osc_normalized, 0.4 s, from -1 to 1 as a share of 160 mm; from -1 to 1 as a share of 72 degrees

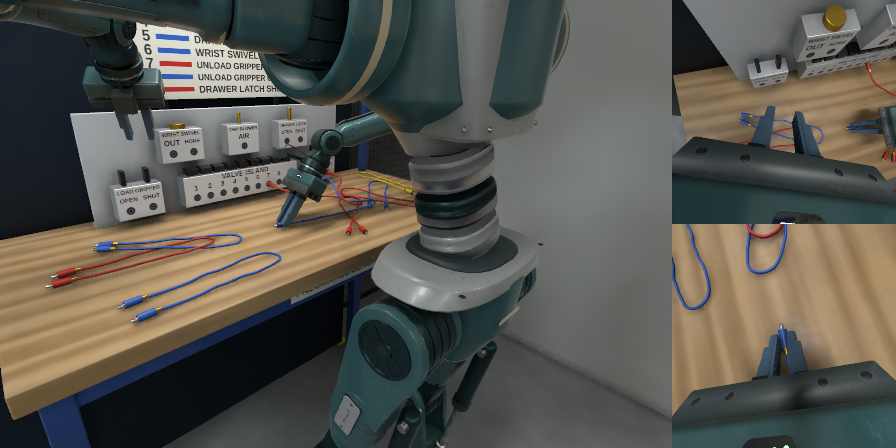R 400 26 16, 6 57 -82, 99 -11 -1, 11. L 488 285 229, 50 -24 -83, -43 -90 0, 26. Base. Camera -289 499 345, 68 -63 -38, -67 -74 3

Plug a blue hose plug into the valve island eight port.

[-0.007, -0.006, 0.044, 0.000, -0.002, -0.014, 1.00, 0.000, 0.000, 0.000, 0.000, 0.000, 0.000, 0.53, 0.000, 0.000, 0.000]
